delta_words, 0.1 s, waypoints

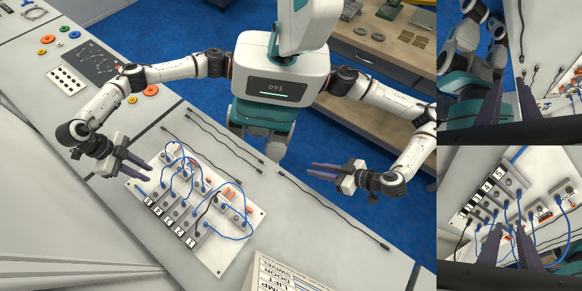R -240 693 283, 47 88 -6, 8 2 100, 27. L 378 798 345, -56 68 48, -65 1 -76, 27. Base. Camera 1767, 0 87 49, 100 0 0

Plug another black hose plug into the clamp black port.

R right 20 up 35 near 11 ccw 6 tipleft 6 L left 30 down 27 away 9 tipnear 2 cw 2 tipright 1 B500500500
